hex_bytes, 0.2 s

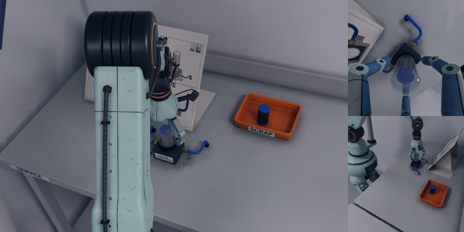R -102 821 759, 0 100 0, -26 0 -97, 77, tips 0 -46 146, 41 23 147, -41 23 147. Base. Camera 917, -7 70 71, 100 10 0

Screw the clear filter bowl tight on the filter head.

80080080080080080085E80081E8007E77F47FF8197ED7FF800800800
